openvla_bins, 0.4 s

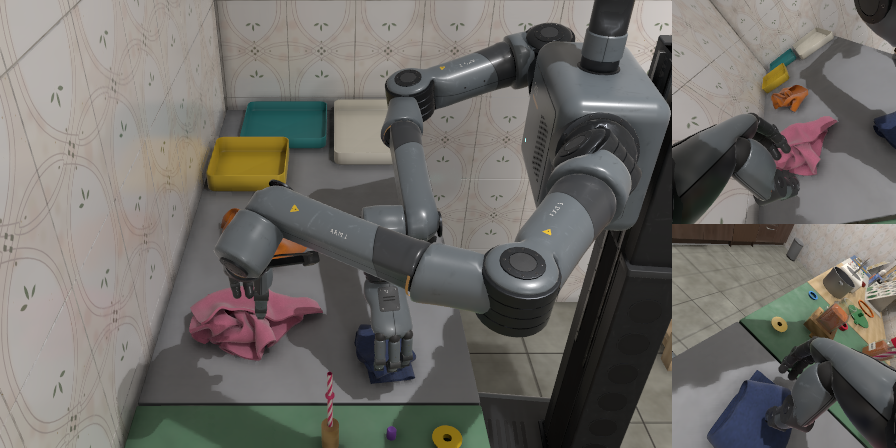R 99 212 1159, -3 68 73, 14 73 -67, 52, tips 17 13 124, 27 81 125, 6 81 124, -16 81 121. L -128 125 1089, 0 81 58, 24 57 -79, 36, tips 17 -21 123, 26 -73 125, 6 -73 125, -15 -73 121. Base. Camera 1734, 0 -82 -58

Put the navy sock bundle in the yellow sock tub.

127 115 147 103 140 135 102 129 138 127 128 122 127 128 124 128 128 127 128 128 128 128 128 128 128 94 128 128 128 128 128 128 128 128 128 128 128 128 128 128 128
